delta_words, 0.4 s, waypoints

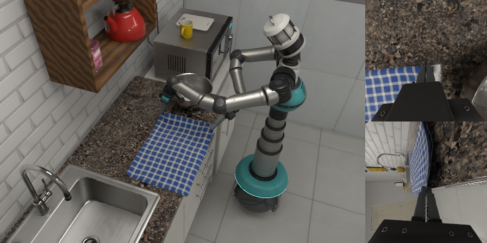R 164 1288 1276, -72 39 -58, 30 92 25, 3. L -114 1269 1391, -30 95 10, 39 2 92, 2. Camera 2241, 0 70 72, 100 0 0

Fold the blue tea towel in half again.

R left 11 up 54 away 24 tipnear 2 cw 4 tipleft 3 close 3 L left 16 up 58 away 12 tipaway 7 tipleft 3 open 2
